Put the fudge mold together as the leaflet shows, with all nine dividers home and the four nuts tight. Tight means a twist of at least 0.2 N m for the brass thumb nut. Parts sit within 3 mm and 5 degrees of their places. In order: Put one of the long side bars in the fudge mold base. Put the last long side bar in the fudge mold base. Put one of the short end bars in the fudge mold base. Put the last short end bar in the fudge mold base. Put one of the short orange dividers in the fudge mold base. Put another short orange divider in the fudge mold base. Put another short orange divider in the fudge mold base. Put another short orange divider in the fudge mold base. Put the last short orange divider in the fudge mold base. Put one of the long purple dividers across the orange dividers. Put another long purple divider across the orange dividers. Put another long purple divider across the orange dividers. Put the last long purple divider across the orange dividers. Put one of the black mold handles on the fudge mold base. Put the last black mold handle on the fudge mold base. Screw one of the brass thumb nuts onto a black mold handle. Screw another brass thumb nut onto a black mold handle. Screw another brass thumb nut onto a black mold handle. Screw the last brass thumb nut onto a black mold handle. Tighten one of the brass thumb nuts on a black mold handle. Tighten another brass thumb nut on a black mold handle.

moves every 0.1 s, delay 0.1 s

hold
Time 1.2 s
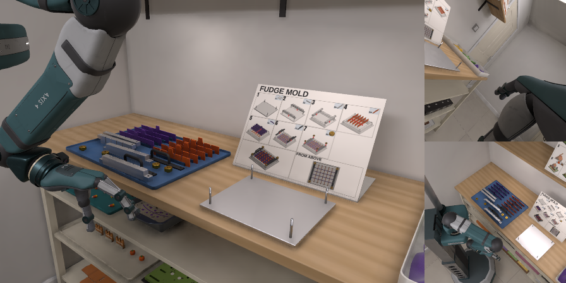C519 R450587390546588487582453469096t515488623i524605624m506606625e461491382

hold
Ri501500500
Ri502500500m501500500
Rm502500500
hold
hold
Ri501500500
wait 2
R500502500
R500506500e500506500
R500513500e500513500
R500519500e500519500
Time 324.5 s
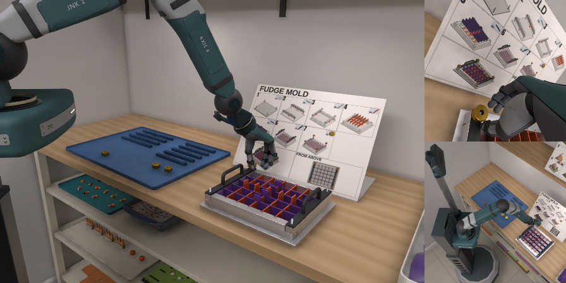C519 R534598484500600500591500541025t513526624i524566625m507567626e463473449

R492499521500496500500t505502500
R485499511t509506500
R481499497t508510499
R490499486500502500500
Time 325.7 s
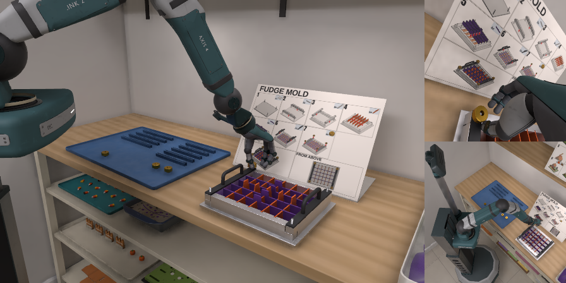C519 R534598485500600500591500541025t511525624i523565625m506566625e463473449

R491500520500496500500t507503500
R486501511t509507499i500501500
R481501496t508510499
R488500485500501500500t502505499
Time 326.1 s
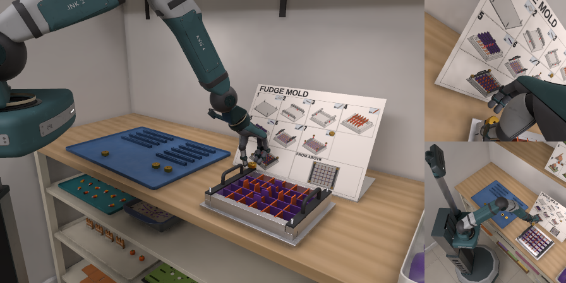C519 R529598490500600500589500545026t516526624i524566625m506567625e461471452

R501499480500503500500t499501500m500499500
R506500477500504500500t498499500m499493498
R506500477500504500500m499490498
R512500488500503501500i498493499m500493498
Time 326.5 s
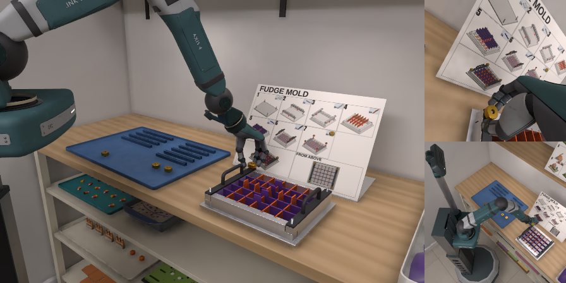C519 R529598484501600500591499542029t516528624i525574626m506569626e462470448

R519500501i498490499m500499500
R513501512500499500500i499493499
R500501518500497500500i500499500m500502501
R493500520500496500500i500501500
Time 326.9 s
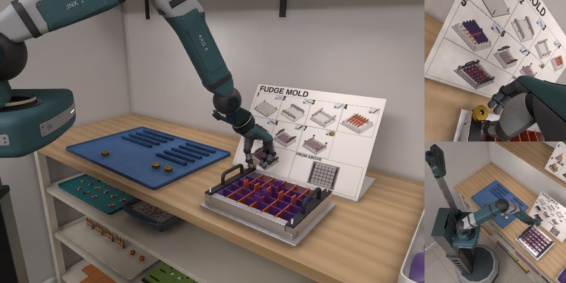C519 R534598485500600500591500541024t512526624i523565625m506566625e463473449

R491500520500496500500t506502501
R485500510500497499500t510506500
R481499496t509509500
R489499485500502500500t503505500
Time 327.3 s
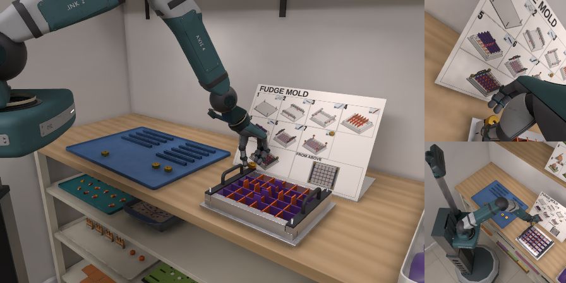C519 R528598490500600500589500545026t515526625i523566625m506566626e461471451

R502499481500504501500t499501500m500498499
R506501478500505501500t498499500m499492497
R507501478500504500500i500499500m499490497
R514501487m499492497
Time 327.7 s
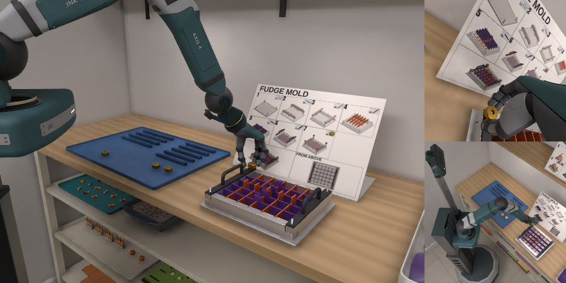C519 R529598484501600500591499541029t516528625i526574626m506569626e462470448

R520501500i498491499m500498500
R512501512500499501500i499494499m500501501
R499500518500497500500i500499500m500502501
R493499520500496500500
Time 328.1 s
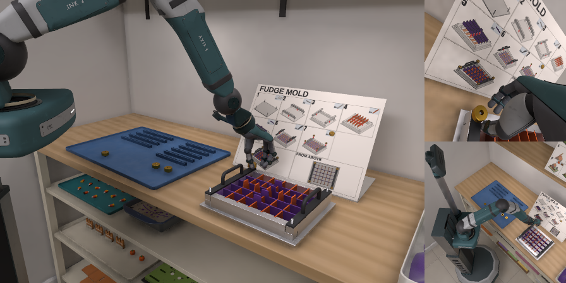C519 R534598485500600500591500541025t512526624i524565625m506565625e463473449

R491500521500496500500m500501500
R485500512t511505500i500501500
R480500498t512510499
R488500486501502500500t505506499
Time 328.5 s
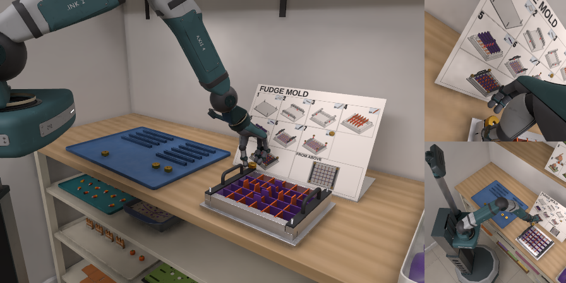C519 R529598490500600500589500545027t515525625i524566626m506566625e461471452

R501499481501503500500t499501500
R506501478500504500500
R507501478500504501500m499491498
R514501487500503501500m500491498
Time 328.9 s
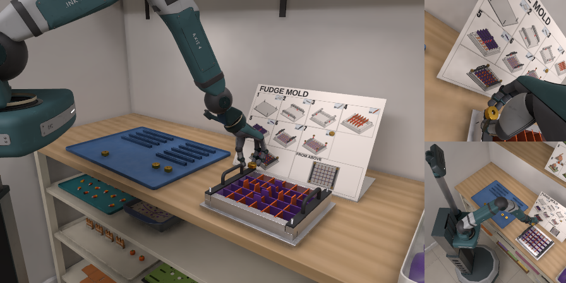C519 R529598484501600500591499542030t516527624i526573627m506570626e462470449

R520500499i497491498m500497499
R512500511500499500500i498493499m500501500
R499499517500497500500i500498500
R492499519500496500500i500501500
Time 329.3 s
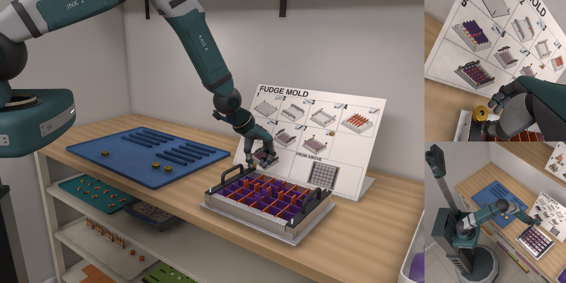C519 R534598485500600500591500541025t511525625i523565625m506566625e463473449

R492500520500496499500t506503500
R492500513t509506499i500501500
R491499501t508509499i500501500
R493493496
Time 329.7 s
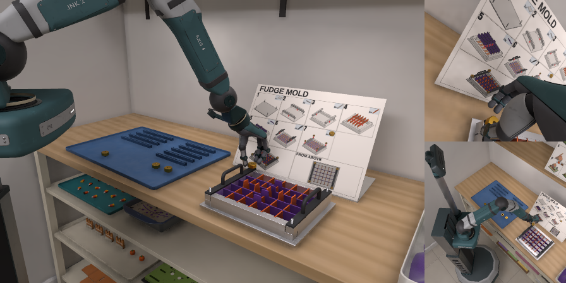C519 R530598491501600500589500545026t516526624i523567625m506567625e461472452

R497486496t500495500i500505500m500506500
R500479500t498493500i500505500
R499478501
R500485500t498497500
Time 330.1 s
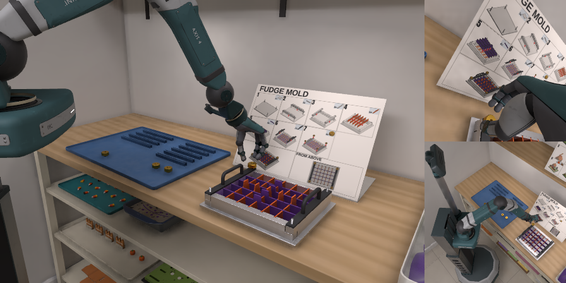C519 R529591490501600500589499545033t516523624i524571625m506572625e458466450

R500494500
hold
hold
R490496503500499500500
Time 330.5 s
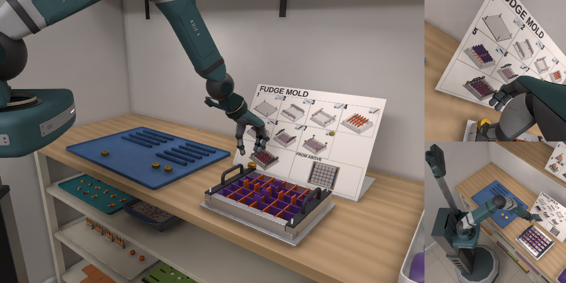C519 R529589490500600500589499545036t515521624i524572625m506573625e458465450

R479494507500497500500
R464495513500494500500
R453499518500492501500
R448502521500491501500
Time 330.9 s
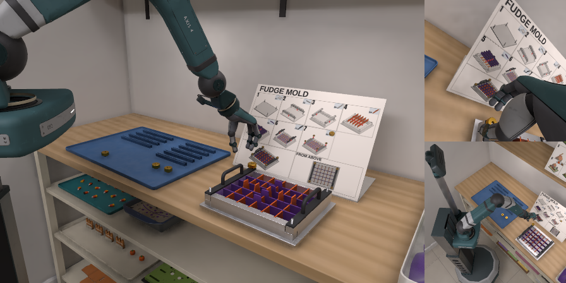C519 R518587493501600500587499550036t515521624i524572625m506573625e452460452

R448504521500491500500
R447505522500490500500
R446505522500489501500
R445505522500489501500
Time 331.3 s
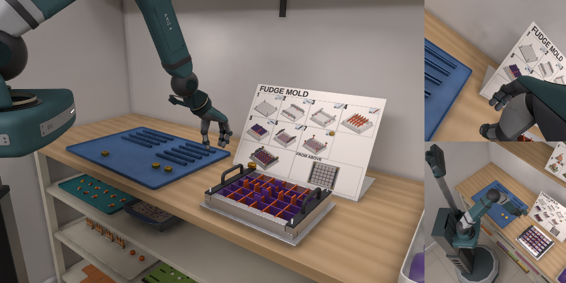C519 R496589502501600500579499562036t515521624i524572625m506573625e444456459

R445505522500489501500
R443505523500488501500
R442506524500487501500t500502500
R443505524500487500500t500501500m500499500
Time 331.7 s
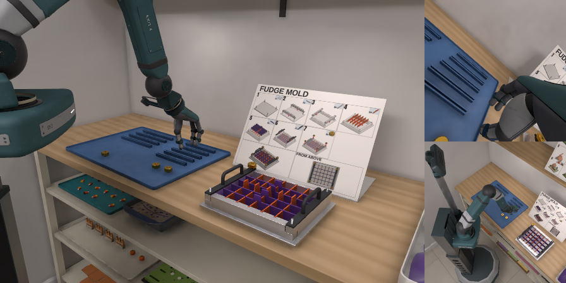C519 R473591510500600500567500574036t515521624i524572625m506573625e436455466

R444504524500487501500
R445504523500487501500
R444504522500486500500
R444505523501486500500
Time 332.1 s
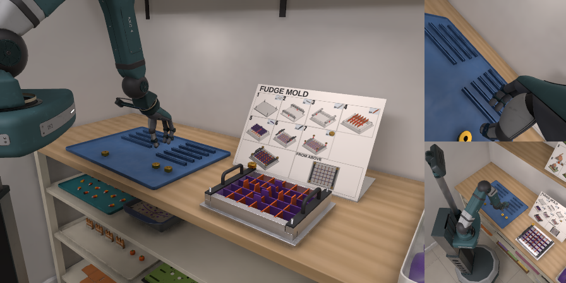C519 R451593519500600500552500586035t515522624i524572625m506572625e425455473

R443505523500486501500t500501500
R442505523500486501500t500500501
R442504522500486501500t500500501
R443503522500486500500t500499500
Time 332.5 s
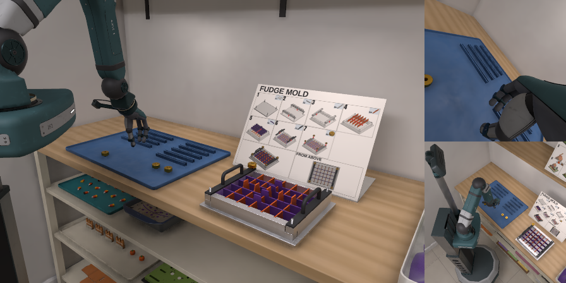C519 R428595528500600500533500594034t515522625i524572625m506572625e414457480

R446503522500486500500
R450504520501488500500t500500499
R455506517501490501500
R468508512500493501500
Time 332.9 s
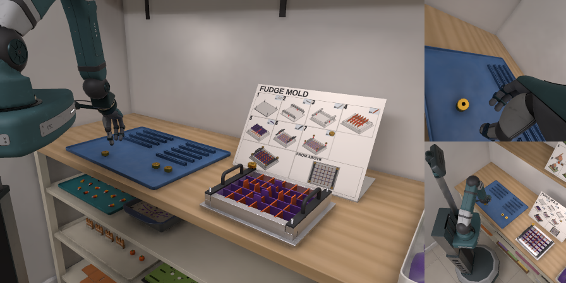C519 R408596537500600500515500599035t515522624i524572625m506572625e402459485

R482509506500496500500
R492506503
hold
hold
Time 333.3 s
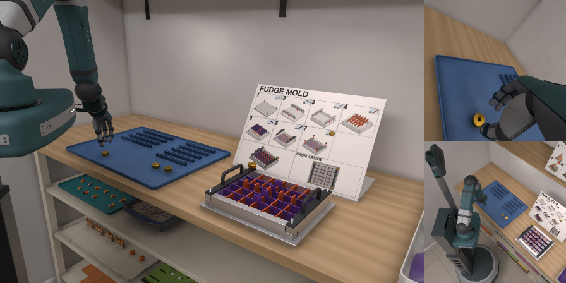C519 R401599539500600500509500600035t515522624i524572625m506572625e400462487

hold
R499507500
R499515500
R500518500500500500500
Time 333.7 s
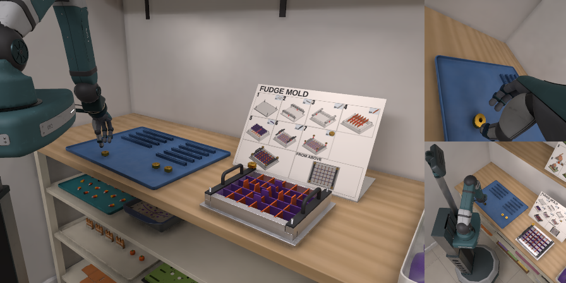C519 R401601539500600500509500600035t515522624i524572625m506572625e400464488

R501516500
R501515499
R500513499t500504500i500496500m500495500
R500508499
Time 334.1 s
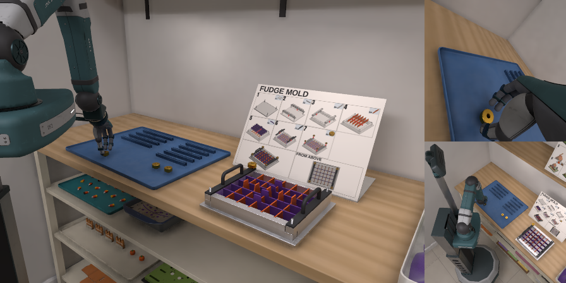C519 R401608539500600500509500600035t515522624i524572625m506572625e400470492

R500503499i500496500m500495500
Rt500503500i500496500m500495500
Rt500503500i500496500m500495500
Rt500503500i500496500m500495500
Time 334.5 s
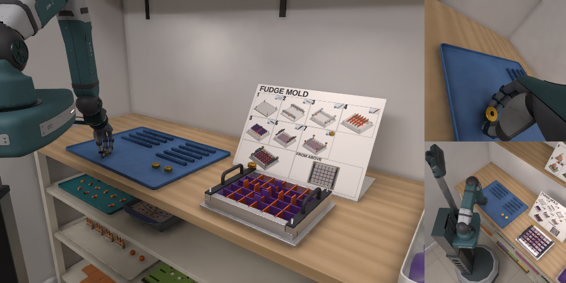C519 R401609539500600500509500600025t515526624i524567625m506565625e400471492

Rt500501500i500495500m500498500
Ri500499500
R500500500t500505499i500499499m500498499
Rt500508498i500498499m500497498
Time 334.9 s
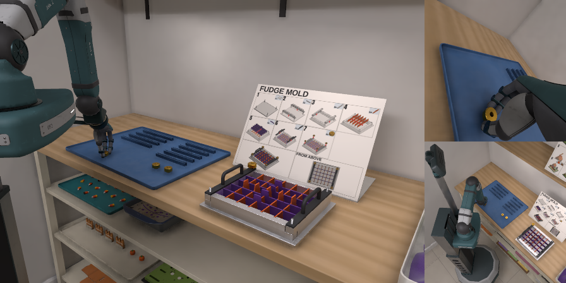C519 R401609539500600500509500600022t515526624i524564625m506563626e400470492

hold
Ri499497500m500496499
R500500500i499496499
Rt501507499
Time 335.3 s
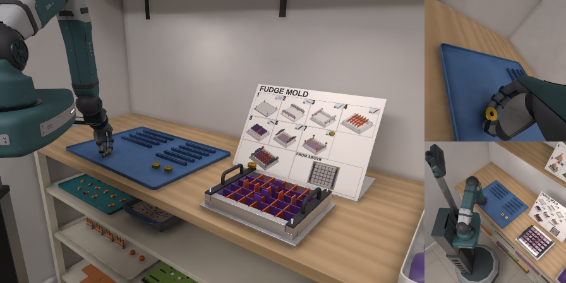C519 R401609539500600500509500600021t515528624i524564626m506563625e400471492

hold
hold
R500495499t501508498
R500489500
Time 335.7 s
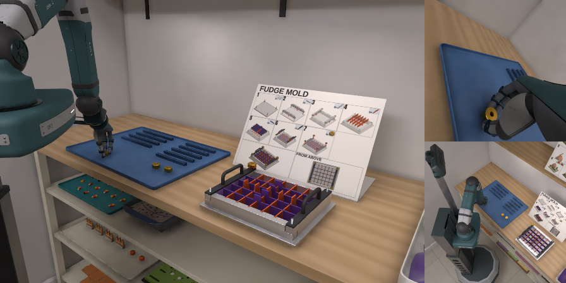C519 R401609539500600500509500600020t515528624i524564625m506563626e400470492

R500482500m500496498
R501479499
R506481494500502500500
R514485487500504500500
